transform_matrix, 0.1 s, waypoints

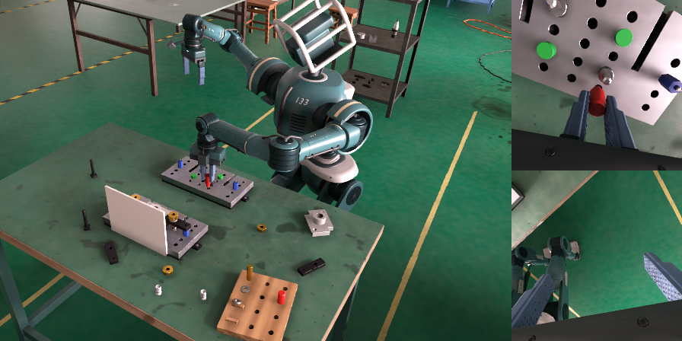R 269 -419 266, 0 0 -100, 0 -100 0, 110. L 436 -26 77, 0 0 -100, -58 82 0, 19. Base. Camera 1096 1111 1003, -50 -66 -56, -82 57 5
right matrix: 1.000 0.000 0.000 0.269 0.000 -1.000 0.000 -0.419 0.000 0.000 -1.000 0.266; gripper: 0.110
left matrix: -0.817 -0.576 -0.001 0.436 -0.576 0.817 0.001 -0.026 0.000 0.001 -1.000 0.077; gripper: 0.019
base: 0.000 0.000 0.000

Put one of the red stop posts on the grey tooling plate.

left matrix: -0.817 -0.576 -0.001 0.436 -0.576 0.817 0.001 -0.023 0.000 0.001 -1.000 0.075; gripper: 0.000
